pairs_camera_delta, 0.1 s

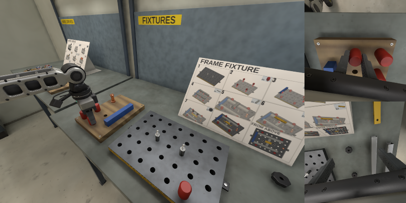R 448 55 245, 0 83 56, 86 29 -42, 110. L -267 78 507, 0 83 56, -66 -42 62, 29. Base. Head 19 34. Camera 399, 0 -83 -56

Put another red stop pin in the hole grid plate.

L: position x=+0 y=-14 z=-10 grip=-12
